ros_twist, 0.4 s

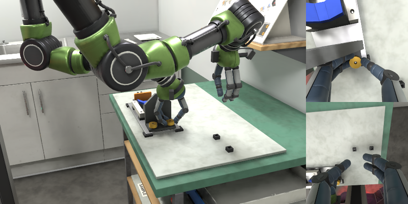R 588 -57 164, 0 0 -100, 2 -100 0, 27, tips 0 -23 145, 12 21 146, -12 22 146. L 464 65 48, 5 16 -98, 96 -29 0, 16, tips 0 16 144, 12 -14 146, -12 -20 146. Base. Camera 149 -814 487, 26 89 -37, 96 -29 -3

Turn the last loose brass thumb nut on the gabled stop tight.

right_twist: {linear: {x: 0.000, y: 0.000, z: 0.000}, angular: {x: 0.00, y: 0.00, z: 0.00}}
right_gripper: {position: 0.027}
right_thumb: {thumb_x: 0.000, thumb_y: 0.000, thumb_z: 0.000}
right_index: {index_x: 0.000, index_y: 0.000, index_z: 0.000}
right_middle: {middle_x: 0.000, middle_y: 0.000, middle_z: 0.000}
left_twist: {linear: {x: 0.000, y: 0.000, z: 0.000}, angular: {x: 0.00, y: 0.00, z: 0.00}}
left_gripper: {position: 0.028}
left_thumb: {thumb_x: 0.000, thumb_y: 0.069, thumb_z: 0.028}
left_index: {index_x: 0.000, index_y: -0.053, index_z: 0.019}
left_middle: {middle_x: 0.000, middle_y: -0.061, middle_z: 0.018}
cmd_vel: {linear: {x: 0.000, y: 0.000}, angular: {z: 0.000}}
